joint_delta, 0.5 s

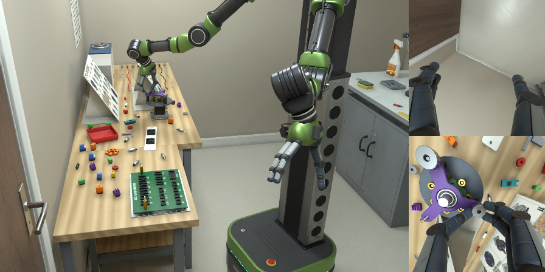R joints 39 39 42 -28 -104 -51, 490 -611 950, 7 1 -100, 98 18 7, 16, tips 0 -15 145, 12 19 145, -12 15 146. L joints 41 36 77 -30 -114 -46, 532 683 1140, 33 35 -88, -94 6 -33, 126, tips 0 75 145, 12 -74 147, -12 -74 147. Torso joints 797. Base. Camera 1102 1327 1654, -40 -81 -43, -90 44 1

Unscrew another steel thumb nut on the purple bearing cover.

R486439606426605242485t500509497i500491497m500494498 L501500499501501500500 B500500500
